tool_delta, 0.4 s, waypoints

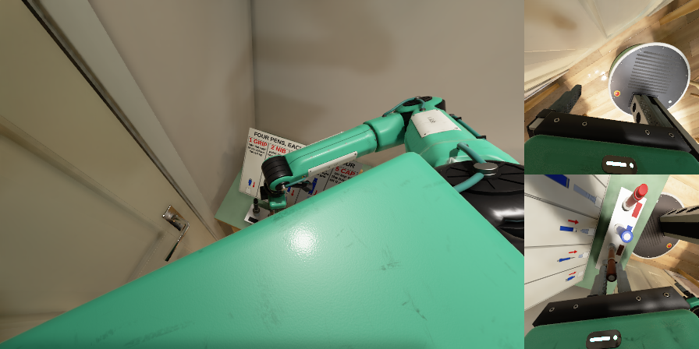R 39 691 279, 0 100 -1, 13 -1 -99, 17. L -295 969 -122, 0 100 0, 90 0 43, 110. Base. Head -26 60. Camera 1674, 0 87 50, 100 0 0

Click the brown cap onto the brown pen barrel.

R499500506500500500483 L500500500 B500500500
